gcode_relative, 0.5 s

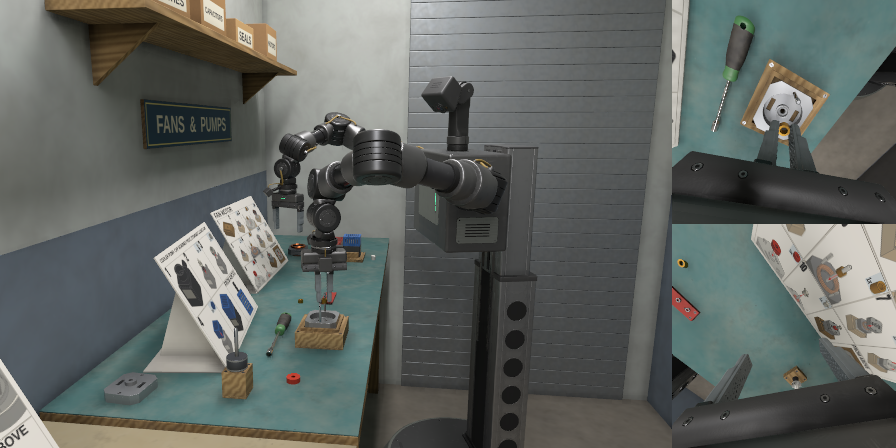R 554 -299 988, 0 0 -100, 77 -63 0, 94. L 472 261 914, 0 0 -100, -100 -4 0, 15. Base. Camera 573 1539 1344, -10 -98 -19, -99 10 0

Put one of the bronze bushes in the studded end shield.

T1 G91 G1 X-0.1 Y0.4 Z-0.3
T2 G91 G1 X0.6 Y1.0 Z-30.4 A0.0 B0.0 C0.0 S0.0
